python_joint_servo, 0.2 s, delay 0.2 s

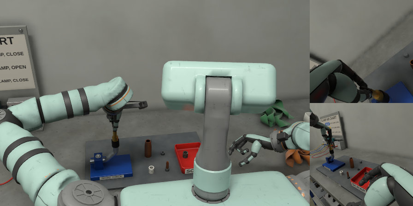R joints -1 81 6 135 120 -45 44, 353 -199 147, -22 73 -64, 96 29 0, 26, tips 13 13 104, 13 66 105, 5 37 62. L joints 93 64 -66 119 -152 111 -129, 505 156 191, 0 0 -100, -98 -20 0, 0, tips 12 -31 105, 13 -49 106, 5 -37 63. Torso joints 229. Base. Camera -357 172 805, 84 -14 -52, -16 -99 1
right.servo_j([-0.019, 1.420, 0.107, 2.358, 2.092, -0.793, 0.766])
right.gripper.move(0.026)
right.move_thumb(0.013, 0.013, 0.104)
right.move_index(0.013, 0.066, 0.105)
right.move_middle(0.005, 0.037, 0.062)
left.servo_j([1.623, 1.115, -1.159, 2.081, -2.647, 1.931, -2.257])
left.gripper.move(0.000)
left.move_thumb(0.012, -0.031, 0.105)
left.move_index(0.013, -0.049, 0.106)
left.move_middle(0.005, -0.037, 0.063)
torso.move(0.229)
base.move(0.000, 0.000, 0.000)

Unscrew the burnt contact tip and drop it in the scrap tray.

right.servo_j([-0.020, 1.418, 0.111, 2.357, 2.095, -0.796, 0.765])
right.move_thumb(0.013, 0.012, 0.104)
left.servo_j([1.834, 1.023, -1.399, 1.994, -2.641, 2.120, -1.946])
left.move_thumb(0.013, -0.040, 0.101)
left.move_index(0.015, -0.038, 0.102)
left.move_middle(0.005, -0.037, 0.058)
